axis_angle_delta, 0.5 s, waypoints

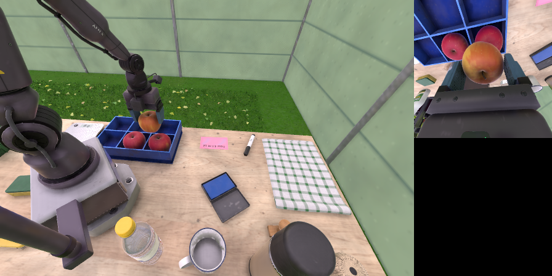R 246 61 193, 0 0 -100, 70 -71 0, 77. Camera 122 -416 530, 45 56 -70, 78 -63 0

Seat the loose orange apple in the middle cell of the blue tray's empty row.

position: 0.1 11.1 -2.6; rotation: 0.58 -0.81 -0.06 0.3; gripper: 5.8
